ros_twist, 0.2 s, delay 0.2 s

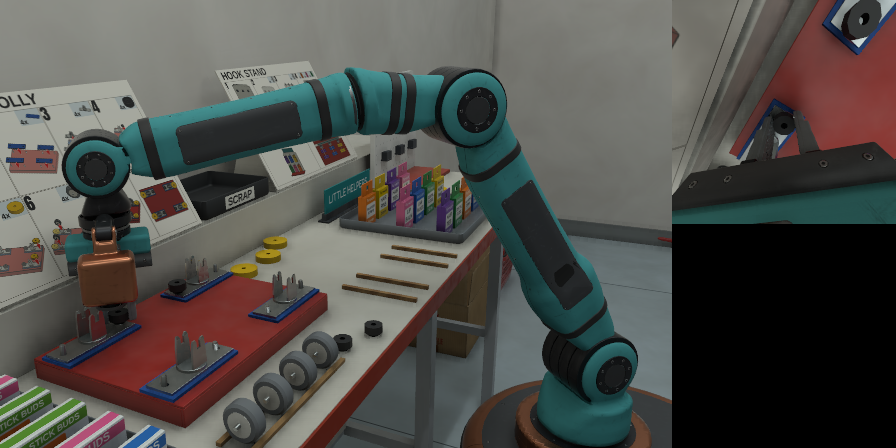R 689 585 57, 0 0 -100, -72 -70 0, 28. Base. Camera 37 1196 447, 41 -86 -30, -90 -43 -2

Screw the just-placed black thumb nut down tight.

twist: {linear: {x: 0.003, y: -0.003, z: 0.000}, angular: {x: 0.00, y: 0.00, z: -1.10}}
gripper: {position: 0.017}
cmd_vel: {linear: {x: 0.000, y: 0.000}, angular: {z: 0.00}}
